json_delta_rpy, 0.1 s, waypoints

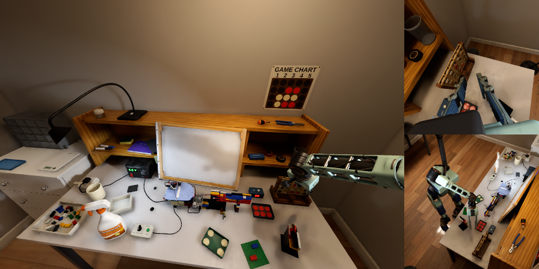R 617 -135 252, 44 -38 -82, -65 -76 1, 32. Base. Head 22 30. Camera 3 169 825, 80 32 -50, 38 -93 0

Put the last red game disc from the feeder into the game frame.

{"arm": {"position": {"x": -27.3, "y": 4.9, "z": -2.5}, "rotation": {"roll": 1.5, "pitch": 2.0, "yaw": 9.6}, "grip": 0.26}, "base": {"forward": -0.1, "left": 0.1, "turn_left": 0.0}, "head": {"pan": -0.2, "tilt": 0.1}}
